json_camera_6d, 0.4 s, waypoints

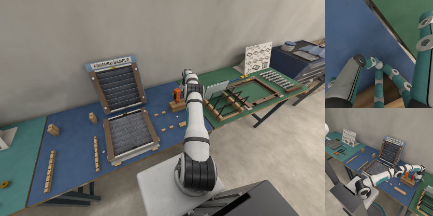R 202 -115 1161, 0 65 76, 28 73 -62, 14, tips 0 -15 146, 106 -35 135, 9 12 146, -9 12 147, -104 -34 137. Base. Camera 846, 0 -64 -77
{"arm": {"position": [0.202, -0.115, 1.161], "rotation": [0.960, -0.216, 0.180, 0.281, 0.733, -0.620], "gripper": 0.014, "thumb": [0.000, -0.015, 0.146], "index": [0.106, -0.035, 0.135], "middle": [0.009, 0.012, 0.146], "ring": [-0.009, 0.012, 0.147], "little": [-0.104, -0.034, 0.137]}, "base": [0.000, 0.000, 0.000]}

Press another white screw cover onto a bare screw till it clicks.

{"arm": {"position": [0.181, -0.153, 1.132], "rotation": [0.950, -0.238, 0.200, 0.311, 0.724, -0.615], "gripper": 0.012, "thumb": [0.000, -0.014, 0.146], "index": [0.106, -0.034, 0.135], "middle": [0.009, 0.012, 0.146], "ring": [-0.008, 0.011, 0.146], "little": [-0.109, -0.035, 0.133]}, "base": [0.000, 0.000, 0.000]}
